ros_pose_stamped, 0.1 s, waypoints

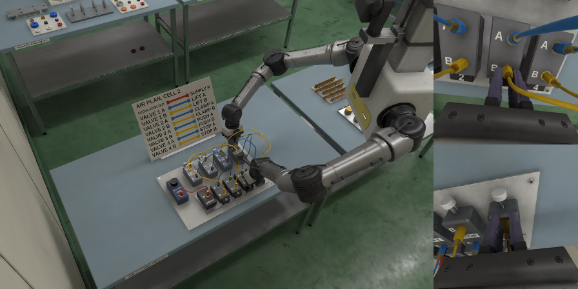R 547 -166 69, -9 20 -98, -88 -47 -1, 14. L 497 69 66, 13 -25 -96, -89 -46 0, 14. Base. Camera 791 1007 1422, -9 -65 -76, -100 9 4
right_pose: {position: {x: 0.5474, y: -0.1660, z: 0.0694}, orientation: {x: -0.852, y: 0.513, z: 0.091, w: 0.061}}
right_gripper: {position: 0.0137}
left_pose: {position: {x: 0.4966, y: 0.0689, z: 0.0662}, orientation: {x: 0.846, y: -0.513, z: 0.122, w: 0.075}}
left_gripper: {position: 0.0137}
base: {forward: 0.0000, left: 0.0000, turn_left: 0.000}

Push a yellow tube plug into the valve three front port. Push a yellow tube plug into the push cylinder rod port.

right_pose: {position: {x: 0.5475, y: -0.1660, z: 0.0673}, orientation: {x: -0.850, y: 0.514, z: 0.095, w: 0.063}}
right_gripper: {position: 0.0043}
left_pose: {position: {x: 0.4958, y: 0.0693, z: 0.0642}, orientation: {x: 0.846, y: -0.513, z: 0.122, w: 0.078}}
left_gripper: {position: 0.0043}
base: {forward: 0.0001, left: 0.0001, turn_left: 0.000}
